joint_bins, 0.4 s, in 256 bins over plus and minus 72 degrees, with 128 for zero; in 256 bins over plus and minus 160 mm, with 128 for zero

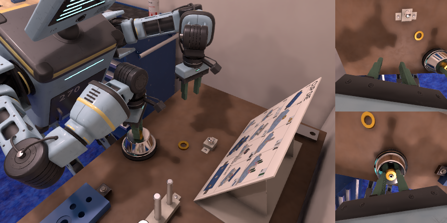R joints 115 18 -71 107 -92 108 62, 444 -40 79, 1 0 -100, 44 -90 1, 27. L joints 137 38 -89 100 -76 98 -134, 510 175 136, -1 0 -100, -29 -96 0, 46. Torso joints 336. Base. Camera 836 -423 638, -44 61 -66, 81 58 0

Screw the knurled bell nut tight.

128 128 128 128 128 128 128 98 128 128 128 128 128 128 128 107 128 128 128 128
